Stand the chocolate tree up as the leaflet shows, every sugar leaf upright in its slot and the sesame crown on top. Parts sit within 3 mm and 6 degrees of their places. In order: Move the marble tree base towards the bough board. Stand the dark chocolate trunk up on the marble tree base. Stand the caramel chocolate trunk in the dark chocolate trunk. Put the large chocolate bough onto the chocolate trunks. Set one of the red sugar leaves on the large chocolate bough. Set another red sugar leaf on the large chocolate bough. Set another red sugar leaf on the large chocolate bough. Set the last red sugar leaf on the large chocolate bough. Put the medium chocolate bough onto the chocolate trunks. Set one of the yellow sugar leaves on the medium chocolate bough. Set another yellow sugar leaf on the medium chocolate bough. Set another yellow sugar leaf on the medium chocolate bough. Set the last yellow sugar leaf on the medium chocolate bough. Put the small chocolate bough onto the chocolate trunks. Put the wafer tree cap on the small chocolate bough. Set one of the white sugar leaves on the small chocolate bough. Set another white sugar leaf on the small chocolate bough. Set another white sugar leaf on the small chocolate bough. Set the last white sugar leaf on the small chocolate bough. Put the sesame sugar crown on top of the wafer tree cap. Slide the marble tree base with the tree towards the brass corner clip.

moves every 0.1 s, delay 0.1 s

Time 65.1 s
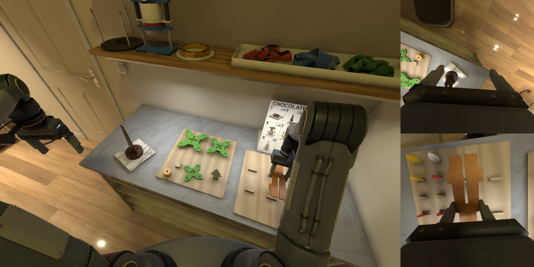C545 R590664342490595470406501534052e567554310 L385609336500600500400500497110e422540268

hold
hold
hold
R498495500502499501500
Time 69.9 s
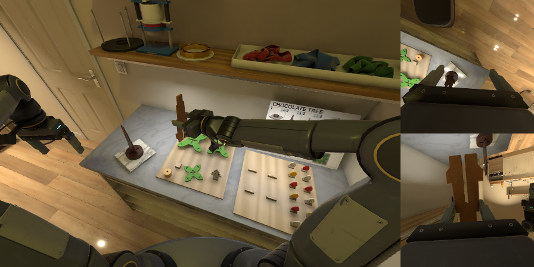C545 R482598369427531561436500423052e569539283 L385609336500600500400500497110e422540268

R501499499
B500501500
B502507500
B506517500
B510528500
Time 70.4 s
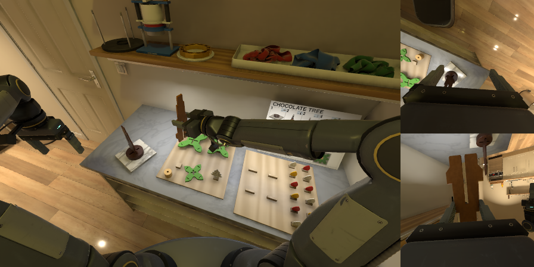C545 R481598369427531561436500423052e568539283 L384609337499600500400499497110e421540269

B513538500
B516547500
B518554499
B521560499
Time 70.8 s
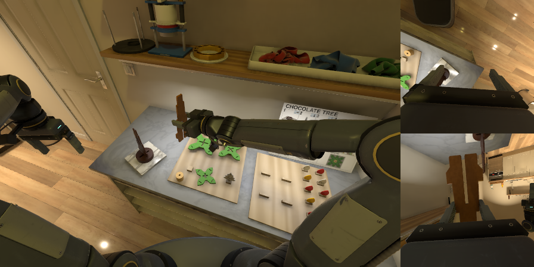C545 R482598369427531561436500423052e568539283 L385609337499600500400499497110e422540269

B522563500
B522564500
B521563500
B521561500
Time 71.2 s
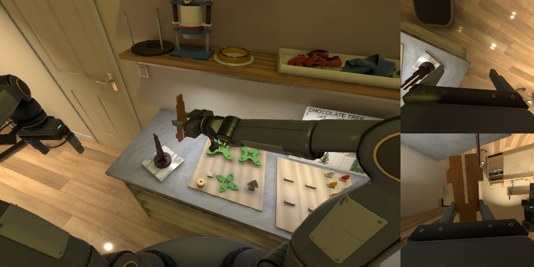C545 R482598369427531561436500423052e569539283 L385609336500600500400500497110e422540268

B519555500
B517550500
B514541500
B511532500
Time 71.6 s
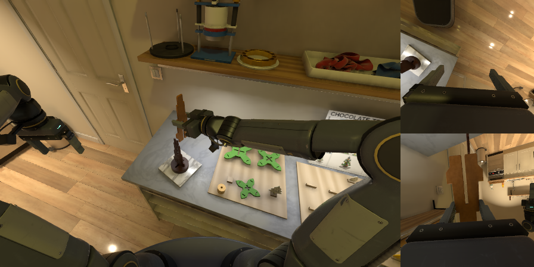C545 R482598369427531561436500423052e570539282 L385609336500600500400500497110e423540268

B507521500
B503510500
hold
hold
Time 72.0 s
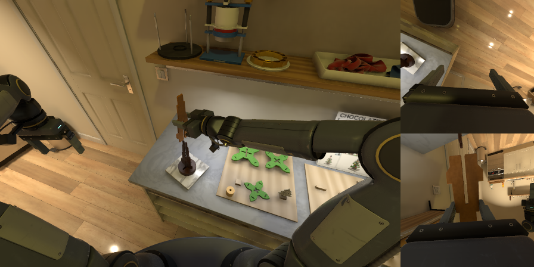C545 R482598369427531561436500423052e570539282 L385609336500600500400500497110e423540268

hold
hold
hold
hold
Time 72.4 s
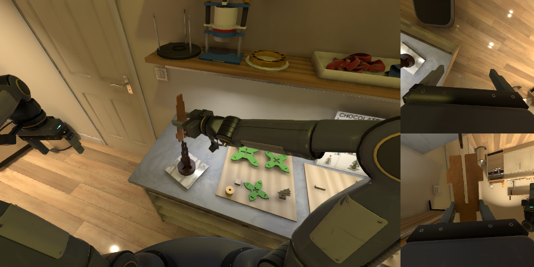C545 R482598369427531561436500423052e569539283 L385609336500600500400500497110e422540268

hold
R501500499
R501501499
R501503499
R501503499
R500504499
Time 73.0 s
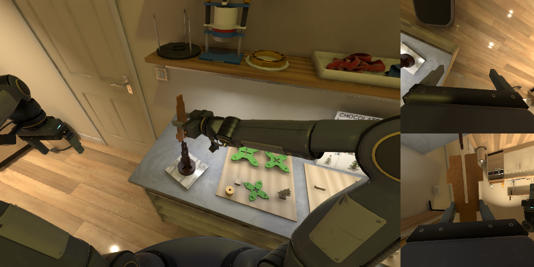C545 R482599369427531561436500423052e569539283 L385609336500600500400500497110e422540268

R500504499
R500505500
R500505500
hold
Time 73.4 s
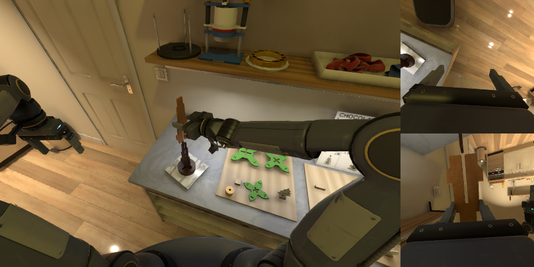C545 R482601370427531561436500423052e567539285 L385609336500600500400500497110e422540268

R501501499
hold
hold
hold
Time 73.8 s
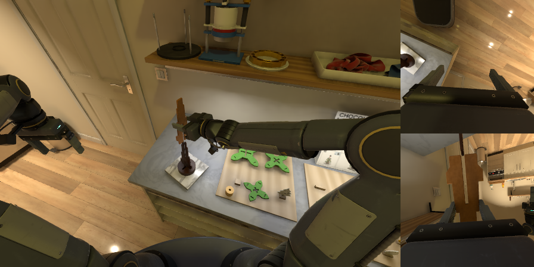C545 R482602370427531561436500423052e567540285 L385609336500600500400500497110e422540268

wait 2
L501500499
R501500499
L501500499
R501501499 L501500499
R501501498 L501501499
